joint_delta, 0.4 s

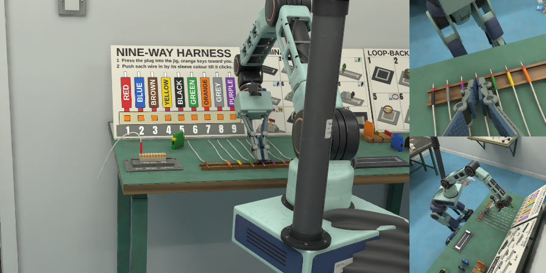R joints 22 46 0 82 -1 92 -1, 400 -150 30, -60 22 -76, 34 94 0, 5. Torso joints 230. Base. Camera -752 818 520, 79 -54 -28, -55 -83 5

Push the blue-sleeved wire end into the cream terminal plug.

R500448513514504509475495 B500500500
